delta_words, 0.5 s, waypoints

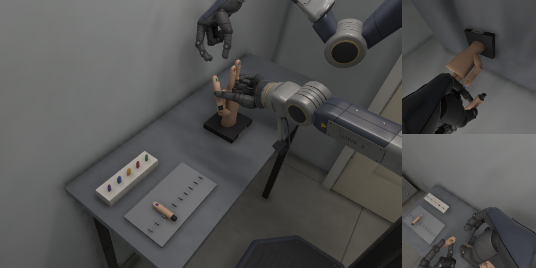R 70 372 671, 18 82 -55, -85 41 34, 30, tips 15 25 124, 24 69 125, 6 69 125, -10 40 66, -21 39 60. L 90 444 607, -92 18 36, -40 -47 -79, 5, tips 16 -32 124, 16 -59 126, 6 -44 70, -10 -41 62, -21 -40 56. Base. Camera 650, 6 69 72, 100 -9 0

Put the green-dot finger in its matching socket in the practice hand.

R left 7 down 10 near 14 tipnear 4 ccw 1 tipright 1 open 1t500500499i500500500m500500500r500500499l501500499 L near 1 tipaway 0 close 5t500497499i500504498m500500500r500500499l500500499 B500500500
